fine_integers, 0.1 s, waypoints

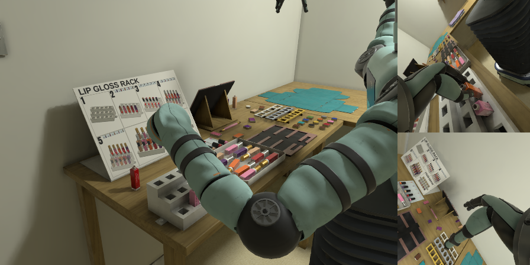R 377 -415 484, 1 0 -100, 100 0 1, 81, tips 13 -10 103, 18 89 104, 3 89 105. L 466 197 83, -2 -3 -100, 29 95 -4, 13, tips 13 -25 105, 17 -50 106, 4 -51 105. Base. Camera 225 791 466, 37 -85 -37, -92 -40 0
37692,-41523,48403,22184,22159,17,8060,1260,-1027,10332,1784,8898,10428,338,8947,10526,46569,19676,8348,-4669,-30916,538,1291,1316,-2502,10457,1722,-5009,10594,396,-5096,10537,0,0,0

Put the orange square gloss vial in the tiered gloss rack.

37718,-41559,48385,22217,22211,5,8060,1259,-1023,10334,1785,8896,10429,338,8944,10527,46668,19645,7406,-4532,-30993,640,44,1551,-4214,9934,1691,-3783,10163,405,-4599,10342,0,0,0
